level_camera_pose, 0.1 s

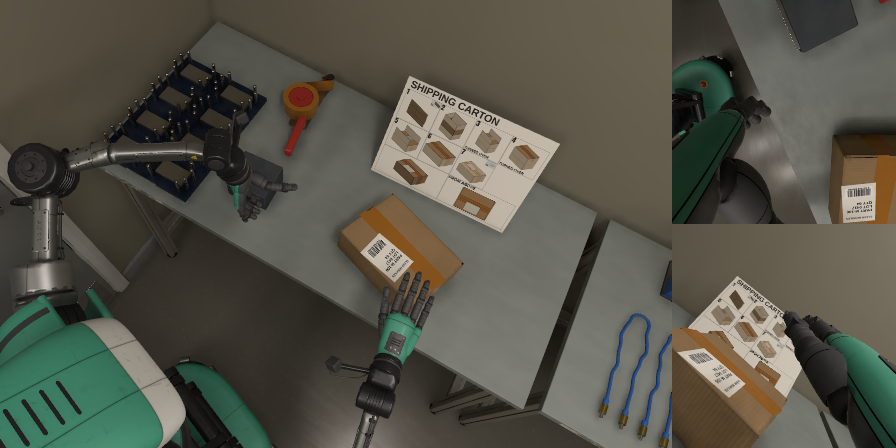R 223 1108 297, 25 76 60, 29 -65 71, 30, tips 55 104 75, 27 143 97, 5 153 102, -18 145 97, -39 120 89. L -46 1026 526, 84 52 -16, 51 -85 -12, 96, tips 16 36 106, 21 -130 107, 4 -130 108, -12 -130 105, -30 -124 84. Base. Camera 2122, 7 91 42, 100 -8 0
R556777324525576560529435571030t500500500i500500500m500500500r500500500l500500500 L489756382584552484551415488096t500500500i500500500m500500500r500500500l500500500 B500500500

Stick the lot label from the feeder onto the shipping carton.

Ri500501500l500501498 L488756381584552483551415488096t500500501l500500499
